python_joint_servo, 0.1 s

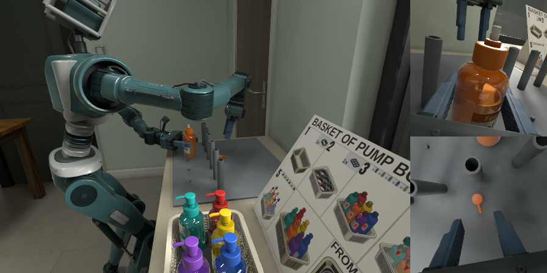R joints 75 62 -72 92 -84 102 -116, 435 -339 938, -22 13 -97, 54 84 -1, 40. L joints 40 8 -95 100 -53 -36 -88, 339 -227 895, 52 -86 0, -86 -52 0, 53. Torso joints 383. Base. Camera -114 -1010 1241, 52 78 -34, 82 -57 -4
right.servo_j([1.302, 1.077, -1.265, 1.605, -1.471, 1.772, -2.033])
right.gripper.move(0.040)
left.servo_j([0.696, 0.133, -1.660, 1.744, -0.919, -0.635, -1.535])
left.gripper.move(0.053)
torso.move(0.383)
base.move(0.000, 0.000, 0.000)

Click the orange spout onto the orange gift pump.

right.servo_j([1.238, 1.086, -1.284, 1.631, -1.500, 1.703, -2.093])
left.servo_j([0.694, 0.133, -1.660, 1.743, -0.925, -0.634, -1.532])
left.gripper.move(0.044)
